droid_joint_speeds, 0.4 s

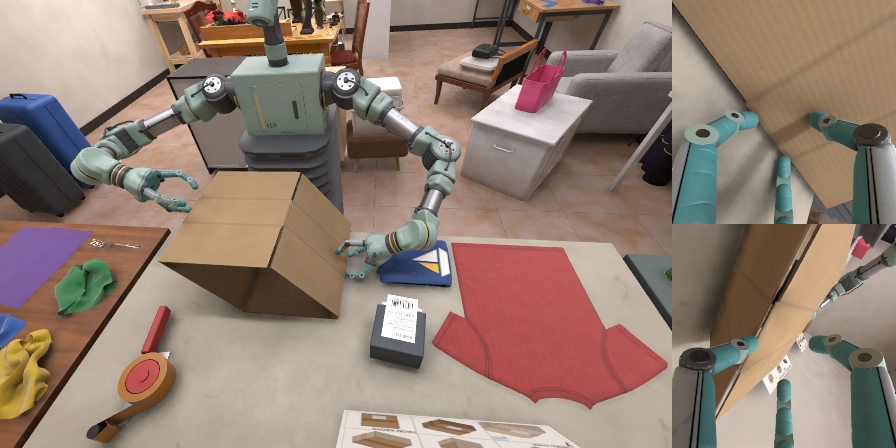R joints 55 64 -45 105 -71 79 100, 453 -202 1060, 4 90 -43, 2 43 90, 63, tips 0 -40 147, 34 20 146, -34 20 146. L joints 49 57 -68 82 -69 75 -114, 466 225 830, -3 -85 -53, -2 -53 85, 64, tips 0 40 146, 35 -21 147, -35 -21 146. Torso joints 352. Base. Camera 1032 293 1561, -70 -11 -71, -9 99 -7

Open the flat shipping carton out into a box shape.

[0.08, -0.04, 0.00, 0.05, -0.03, -0.02, 0.14, 0.52, 0.000, -0.002, 0.000, 0.000, 0.000, 0.000, 0.000, 0.000, 0.000, 0.01, 0.01, 0.00, 0.01, 0.00, 0.00, 0.01, 0.58, 0.000, 0.000, 0.000, 0.000, 0.003, -0.003, 0.000, 0.003, 0.002, 0.000, 0.000, 0.000, 0.000]
